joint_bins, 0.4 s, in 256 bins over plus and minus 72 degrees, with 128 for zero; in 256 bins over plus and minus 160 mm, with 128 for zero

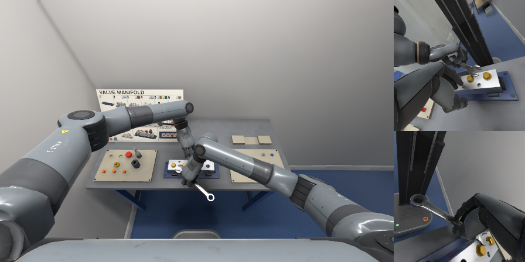R joints 30 27 -58 99 75 -78 -73, 369 20 72, 0 -1 -100, -68 73 0, 15, tips 16 31 124, 25 62 125, 6 63 124, -14 43 56. L joints 67 29 -82 67 116 -79 -110, 506 59 108, 0 0 -100, 88 47 0, 32, tips 17 -23 123, 26 -71 125, 6 -71 124, -13 -40 67. Torso joints 868. Base. Head 0 52. Camera 126 1 752, 62 0 -78, 0 -100 0

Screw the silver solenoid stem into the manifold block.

128 128 128 128 128 128 128 0 128 128 128 128 128 128 128 128 128 128 128 128 128 128 128 128 128 128 128 84 128 128 128 128 128 128 128 128 128 128 128 128 128 128 128 128 128 128
